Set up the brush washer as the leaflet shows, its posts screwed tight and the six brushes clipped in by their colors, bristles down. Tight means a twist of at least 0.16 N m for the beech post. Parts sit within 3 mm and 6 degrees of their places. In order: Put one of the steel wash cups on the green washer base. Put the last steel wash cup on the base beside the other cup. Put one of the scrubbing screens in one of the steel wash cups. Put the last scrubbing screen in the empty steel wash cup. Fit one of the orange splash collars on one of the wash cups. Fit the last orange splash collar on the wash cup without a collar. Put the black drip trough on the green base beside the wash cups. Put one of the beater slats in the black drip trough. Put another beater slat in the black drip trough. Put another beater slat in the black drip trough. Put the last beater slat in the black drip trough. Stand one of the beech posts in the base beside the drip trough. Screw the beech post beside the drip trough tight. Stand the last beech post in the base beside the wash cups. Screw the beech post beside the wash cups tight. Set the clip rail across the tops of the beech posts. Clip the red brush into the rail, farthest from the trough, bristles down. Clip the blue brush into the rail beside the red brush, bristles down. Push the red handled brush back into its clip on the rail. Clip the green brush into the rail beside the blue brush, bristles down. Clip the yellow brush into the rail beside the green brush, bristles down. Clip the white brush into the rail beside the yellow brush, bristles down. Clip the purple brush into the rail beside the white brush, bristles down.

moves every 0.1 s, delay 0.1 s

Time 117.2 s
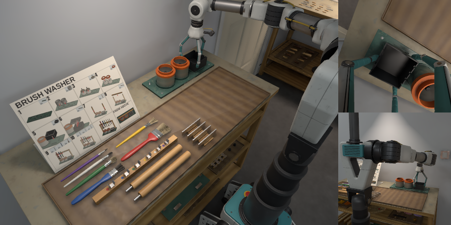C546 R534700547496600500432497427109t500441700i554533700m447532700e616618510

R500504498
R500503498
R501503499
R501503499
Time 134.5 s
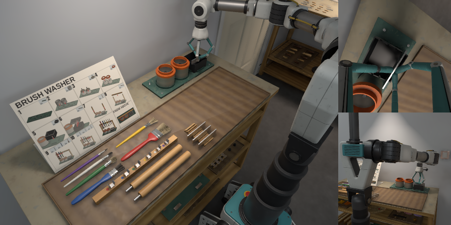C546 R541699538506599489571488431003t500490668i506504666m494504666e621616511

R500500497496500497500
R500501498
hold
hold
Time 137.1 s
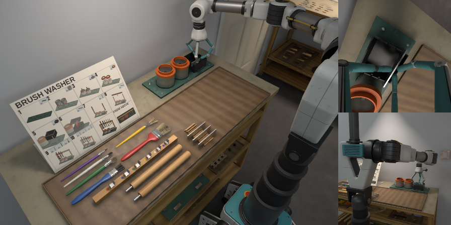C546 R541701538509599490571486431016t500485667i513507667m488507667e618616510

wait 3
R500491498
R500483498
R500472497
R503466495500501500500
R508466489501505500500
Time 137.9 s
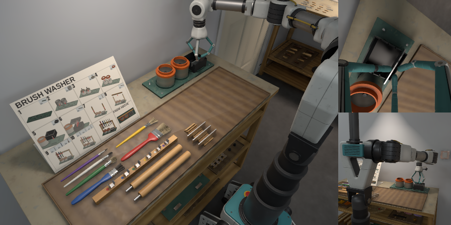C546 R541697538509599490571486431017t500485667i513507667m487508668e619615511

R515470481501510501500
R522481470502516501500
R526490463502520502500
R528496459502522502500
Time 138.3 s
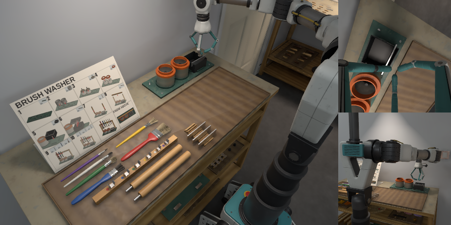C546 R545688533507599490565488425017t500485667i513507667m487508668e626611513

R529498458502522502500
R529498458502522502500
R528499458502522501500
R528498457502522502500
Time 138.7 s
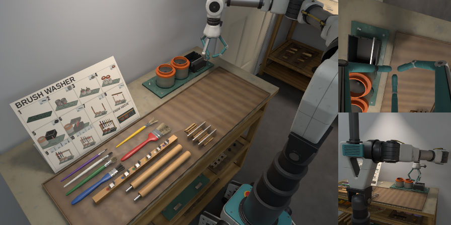C546 R553687521502600493545492411017t500485667i513507667m487508668e640612516

R528498457502523502500
R529498457502523502500
R530500458501522501500
R530505458501518501500
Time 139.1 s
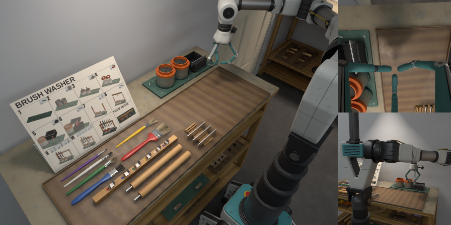C546 R562687509498600496522496402017t500485667i513507667m487508668e652612516

R530510457500513501500
R528515459
R526517463500504500500
R520516470
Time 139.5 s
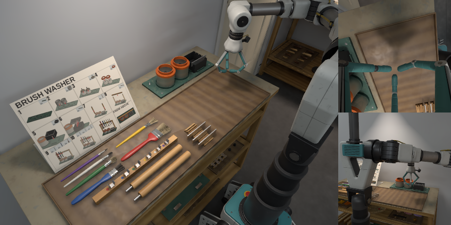C546 R571689496496600497505497400017t500485667i513507667m487508668e660614515

R515513476
R509507484
hold
hold
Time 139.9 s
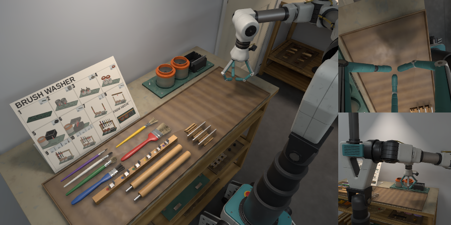C546 R577694488496600497503498400017t500485667i513507667m487508668e664616514

hold
hold
B497499505
B488497519
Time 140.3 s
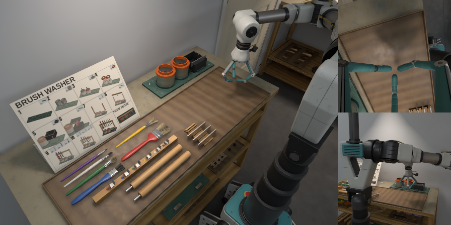C546 R578695487496600497503497400017t500485667i513507667m487508668e664616514

B478495537
B471493547
R501499498 B472493546
B480495532
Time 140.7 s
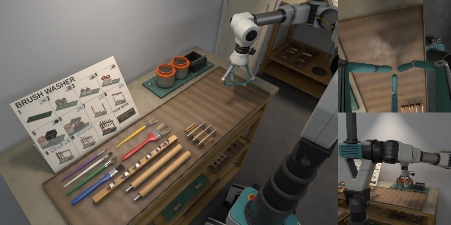C546 R575694478497600497514497401017t500485667i513507667m487508668e659616514

B492498516
B499500512
B500501522
B498500536
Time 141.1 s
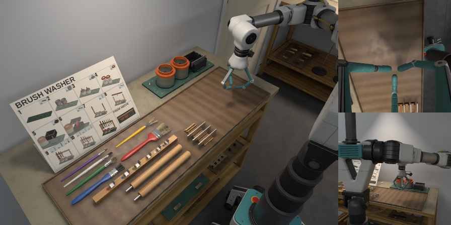C546 R572695474497600496519497402017t500485667i513507667m487508668e654616513

B497500549
B496500561
B495500570
B495499576
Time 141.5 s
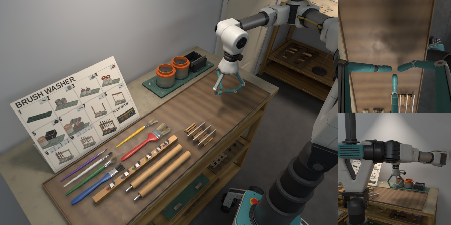C546 R559695463497600496534497406017t500485667i513507667m487508668e636616515

B495499579
B495500580
B494500579
B495500574
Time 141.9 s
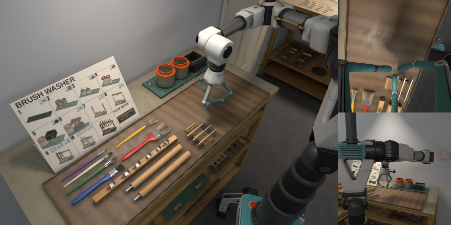C546 R543695444498600495554497416017t500485667i513507667m487508668e607616512

B495500567
B496500557
B497500545
B498499532
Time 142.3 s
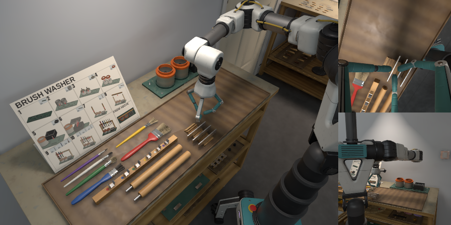C546 R533695426499600495568497427017t500485667i513507667m487508668e583616504

B499500518
hold
hold
hold
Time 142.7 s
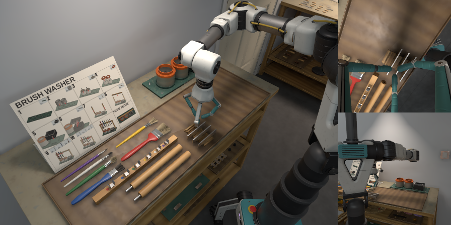C546 R531695422499600495571497430017t500485667i513507667m487508668e575616501

R501502497e500506501 B500500500
R500506495500499500500
R500513494500498500500
R500518494
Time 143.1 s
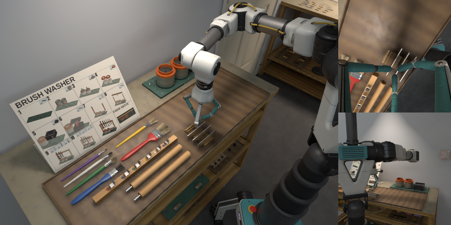C546 R531696421499600495572497430017t500485667i513507667m487508668e575617500

R500523495
R500524497
R500522499
R500517500
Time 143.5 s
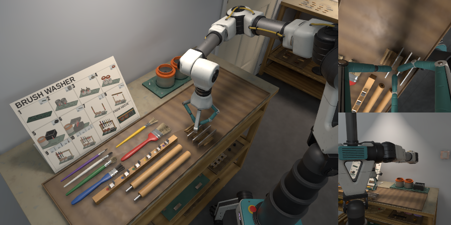C546 R531703420500600495572497431017t500485667i513507667m487508668e574620499

R501510500
hold
hold
hold
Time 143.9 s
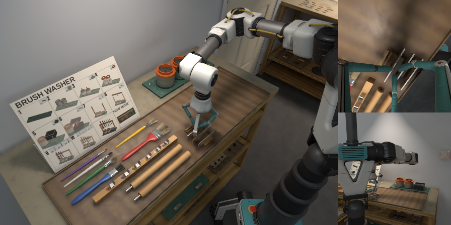C546 R531707420499600495572497431017t500485667i513507667m487508668e574622499

hold
Rt500501499i499499499m502499499
R501500500t500503499i496498498m504497498
R501502500t500501500i499500500m501499500
R501504501t500503499i496498499m503498499
R501506501t500500501i501501501m499501501
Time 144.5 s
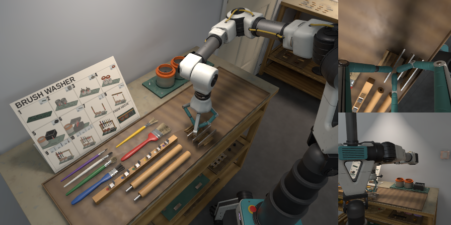C546 R531707421499600495572497431012t500487667i511506666m489506667e574622499

R501506500
R502506499
R502506499i501500501
R502506499
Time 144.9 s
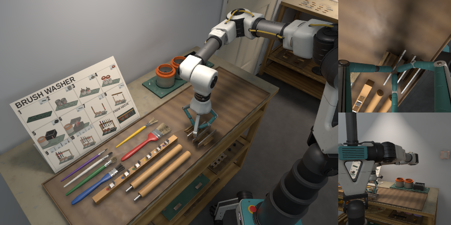C546 R531710421499600495572497431013t500487667i511507667m489506667e575623499

R501506499
R501505499
R501504499
hold
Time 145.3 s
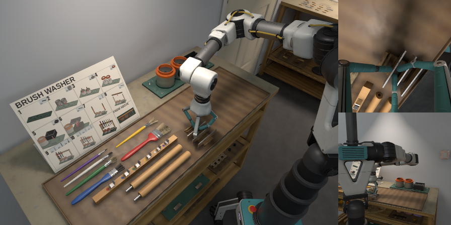C546 R531712421499600495572497431013t500487667i512507667m489506667e575624499

hold
hold
hold
Rt500505500i496498500m504498500
hold
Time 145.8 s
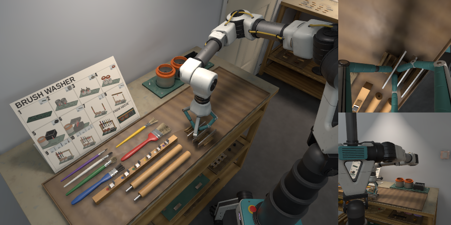C546 R531712421499600495572497431013t500487667i512506667m489506667e575624499

Rt500505500i496498500m504498500
Rt500499500i499500500m504497500
Rm504497500
Ri501500500m504497500
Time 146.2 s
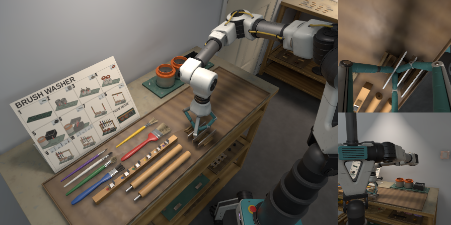C546 R531712421499600495572497431006t500490668i508505668m493504668e575624499

Rt500502499i499499499m501499499
Rt500506497i495497497m503498497
Rt500508495i492495495m505496495
Rt500508496i492495496m507495495
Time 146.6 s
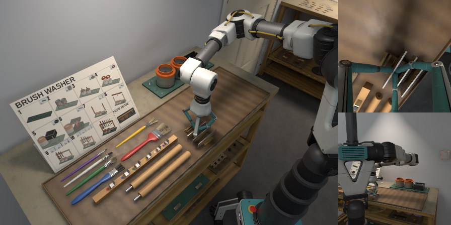C546 R531712421499600495572497431003t500491667i506504666m495504667e575624499

Rt500507496m507494495
Ri495495497
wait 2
R501494499
R501487499
